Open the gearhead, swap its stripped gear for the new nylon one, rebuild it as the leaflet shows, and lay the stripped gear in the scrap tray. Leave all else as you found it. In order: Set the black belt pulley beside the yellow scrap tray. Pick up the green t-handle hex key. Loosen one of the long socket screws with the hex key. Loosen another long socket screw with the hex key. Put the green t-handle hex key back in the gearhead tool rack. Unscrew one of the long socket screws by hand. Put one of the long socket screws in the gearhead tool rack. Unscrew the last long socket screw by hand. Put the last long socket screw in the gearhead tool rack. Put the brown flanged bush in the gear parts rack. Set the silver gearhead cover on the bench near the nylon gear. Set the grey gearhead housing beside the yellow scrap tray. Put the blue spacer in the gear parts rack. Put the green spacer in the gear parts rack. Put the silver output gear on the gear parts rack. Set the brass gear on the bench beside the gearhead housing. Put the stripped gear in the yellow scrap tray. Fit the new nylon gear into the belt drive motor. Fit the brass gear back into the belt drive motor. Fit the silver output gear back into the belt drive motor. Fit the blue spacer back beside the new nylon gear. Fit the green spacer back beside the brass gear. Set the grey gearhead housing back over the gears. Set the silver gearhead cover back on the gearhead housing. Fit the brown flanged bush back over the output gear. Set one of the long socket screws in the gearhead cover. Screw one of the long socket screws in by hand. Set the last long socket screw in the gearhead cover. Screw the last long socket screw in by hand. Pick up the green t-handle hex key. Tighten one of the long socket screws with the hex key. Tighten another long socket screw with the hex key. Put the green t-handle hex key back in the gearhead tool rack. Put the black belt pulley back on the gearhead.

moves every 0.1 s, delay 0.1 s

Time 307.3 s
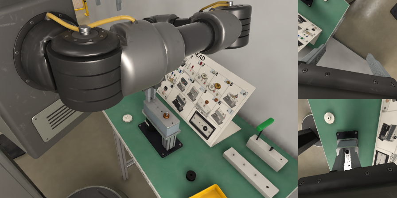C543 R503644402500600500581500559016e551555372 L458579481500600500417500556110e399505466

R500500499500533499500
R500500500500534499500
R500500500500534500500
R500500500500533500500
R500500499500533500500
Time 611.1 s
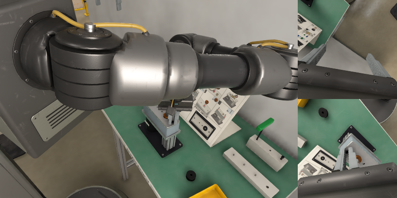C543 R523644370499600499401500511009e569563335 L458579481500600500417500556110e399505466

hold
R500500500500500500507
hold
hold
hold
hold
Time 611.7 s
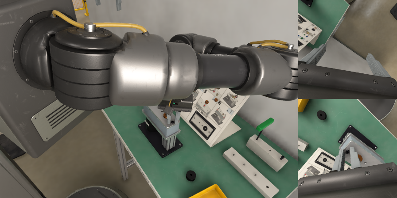C543 R523644370499600499401500514016e569564335 L458579481500600500417500556110e399505466

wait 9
R500500500500497500500
R500500500500486500500
R500500500500474500500
R500500500500468500500
R499500500500467500500
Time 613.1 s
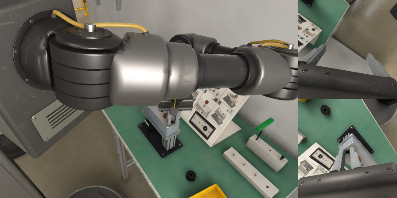C543 R523644370500600499400499491016e569563335 L458579481500600500417500556110e399505466

R499500499500466500500
R500499499500466500500
R500499500500467500500
R500500500500467500500
R500500500500466500500
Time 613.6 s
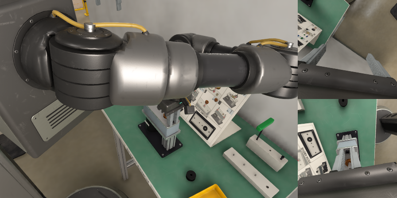C543 R523644370500600499422499438016e569563336 L458579481500600500417500556110e399505466

R500500500500467500500
R500500500500466500500
R500500500500466500500
R500500500500466500500
R500500501500467500500
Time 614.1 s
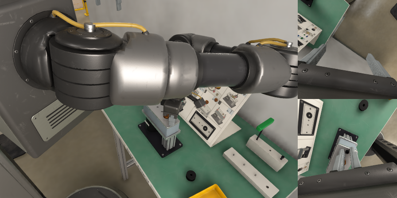C543 R523644370500600499469499405016e569563336 L458579481500600500417500556110e399505466

R500500500500467500500
R500499500500467500500
R500499499500466500500
R500500500500466500500
R500500500500466500500
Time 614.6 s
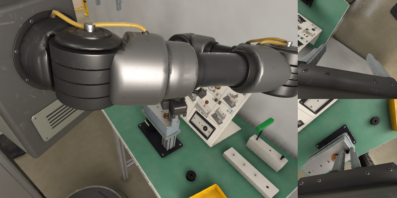C543 R523644370501600499527499404016e569563336 L458579481500600500417500556110e399505466

R500500500500467500500
R500500500500467500500
R500500500500467500500
R500500500500467500500
R500500500500467500500
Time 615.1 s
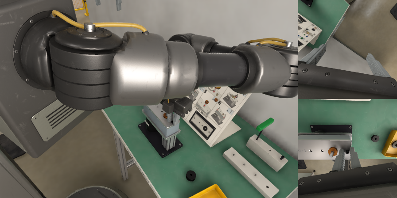C543 R523644370501600500575499434016e569563336 L458579481500600500417500556110e399505466

R500500500500466500500
R500500500500466500500
R499500500500469500500
R499500500500481500500
hold
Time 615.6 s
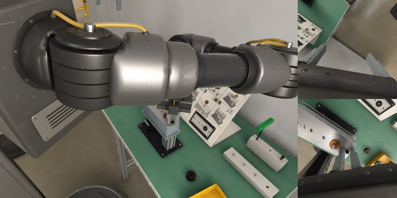C543 R523644370501600500598499483016e569563336 L458579481500600500417500556110e399505466

R500500500500499500500
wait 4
R500499500500500500497
R500499500500500500497
hold
R500500500501500500497
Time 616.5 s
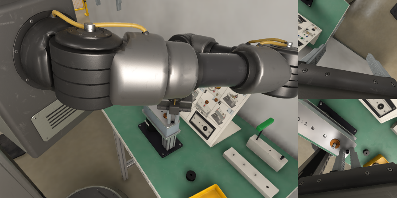C543 R523644370501600500599499486013e569563336 L458579481500600500417500556110e399505466

R500500500501500500497
R500500500500500500500
R500500500500500500497
hold
hold
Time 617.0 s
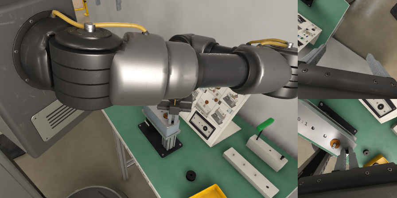C543 R523644370501600501599499485009e569563336 L458579481500600500417500556110e399505466

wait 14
R500500500500504500500
R500500499500518500500
R500500499500533500500
R500500499500541500500
R500500500500543500500
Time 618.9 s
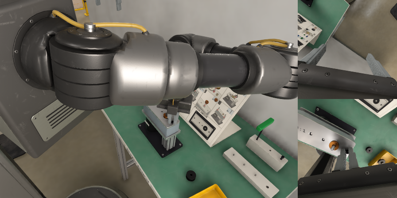C543 R523644370501600501593499464009e569563336 L458579481500600500417500556110e399505466

R500500500500544500500
R500500500500544500500
R500500500500543500500
R500500499500543500500
R500500499500543500500
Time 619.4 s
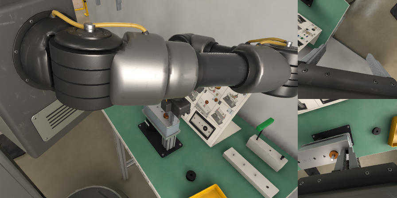C543 R523644370501600500544499410009e569563336 L458579481500600500417500556110e399505466

R500500499500544500500
R500500499500543500500
R500500500500543500500
R500500500500543500500
R500500500500543500500
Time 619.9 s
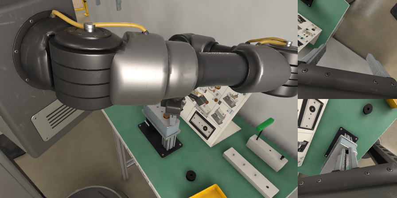C543 R523644370501600499471499404009e569563336 L458579481500600500417500556110e399505466

R500500500500543500500
R500500500500543500500
R500500500500543500500
R500500500500543500500
R500500500500543500500
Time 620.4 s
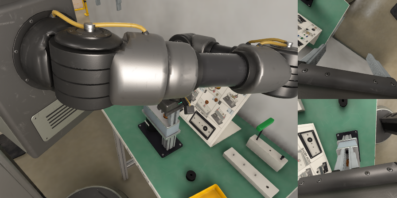C543 R523644370500600499414499450009e569563336 L458579481500600500417500556110e399505466

R500500500500544500500
R500500500500540500500
R500500500500525500500
hold
hold
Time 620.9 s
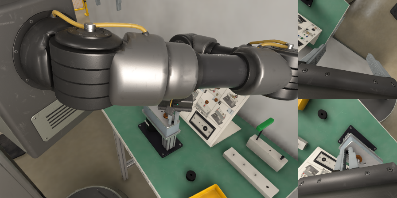C543 R523644370499600499401499513009e569564335 L458579481500600500417500556110e399505466

hold
R500500500500500500507
hold
hold
hold
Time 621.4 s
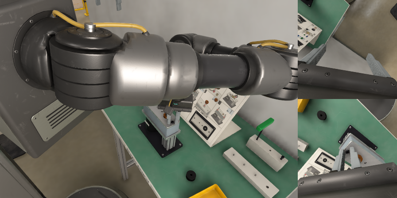C543 R523644370499600499401499515016e569564335 L458579481500600500417500556110e399505466

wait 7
R500500500500497500500
R500500500500486500500
R500500500500474500500
R500500500500468500500
R499500500500467500500
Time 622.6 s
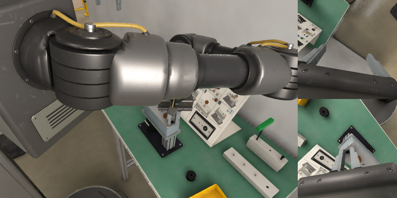C543 R523645370499600499400499497016e569563335 L458579481500600500417500556110e399505466

R499499500500467500500
R500499500500466500500
R500500500500466500500
R500500499500467500500
R500500499500466500500
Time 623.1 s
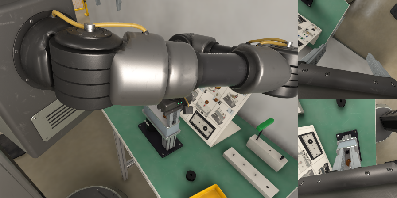C543 R523644370500600499418499443016e569563336 L458579481500600500417500556110e399505466

R501500500500467500500
R501500501500467500500
R500500501500466500500
R500500500500466500500
R500500499500467500500
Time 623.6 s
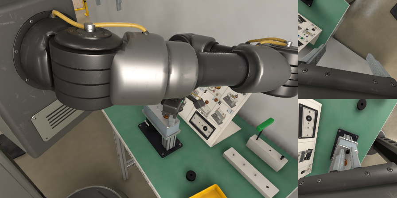C543 R523644370501600499463499407016e569563337 L458579481500600500417500556110e399505466

R500499499500467500500
R499500500500466500500
R499500500500466500500
R500500500500467500500
R500500500500467500500
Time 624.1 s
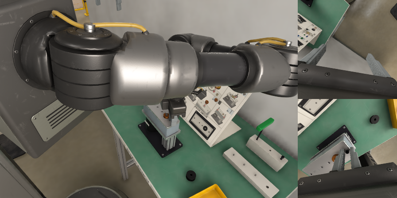C543 R523645370501600499521499402016e569563337 L458579481500600500417500556110e399505466

R500500501500466500500
R500500500500466500500
R500499500500467500500
R500500500500467500500
R500500500500467500500
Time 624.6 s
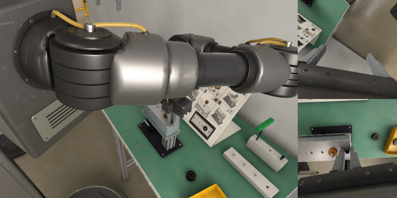C543 R523644370501600500571499429016e569563336 L458579481500600500417500556110e399505466

R500500500500466500500
R500500500500466500500
R500500500500470500500
R500500500500481500500
hold
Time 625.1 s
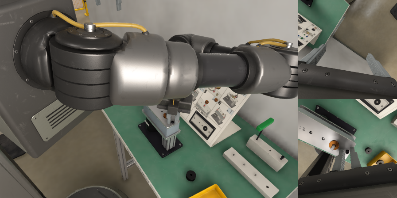C543 R523645370501600500598499478016e569563336 L458579481500600500417500556110e399505466

hold
R500500500501500500500
hold
R499500499500500500500
hold
